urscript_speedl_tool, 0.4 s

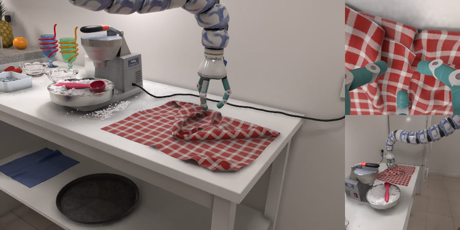R 131 336 980, -1 100 0, 50 1 -87, 48, tips 0 -32 147, 27 16 147, -28 16 146. Camera 406, 1 36 93, 100 -3 0

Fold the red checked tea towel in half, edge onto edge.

speedl(in_tool([0.007, 0.003, 0.005, 0.00, 0.00, 0.22]), a=5)
rq_move(168)
set_thumb([0.000, 0.000, 0.000])
set_index([0.000, 0.000, 0.000])
set_middle([0.000, 0.000, 0.000])
